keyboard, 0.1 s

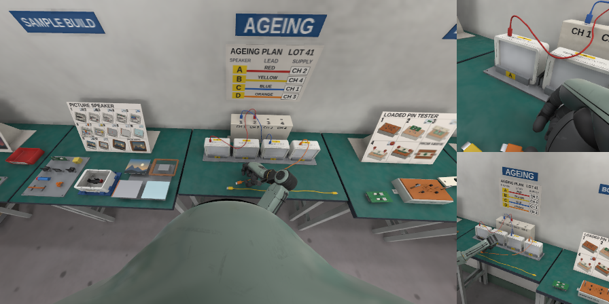R 86 761 363, -46 89 -8, -20 -1 98, 13, tips 22 34 128, 23 79 130, 8 52 90, -13 49 80. Base. Camera 1575, 0 81 58, 100 0 0

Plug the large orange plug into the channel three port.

> a3 f3 s1
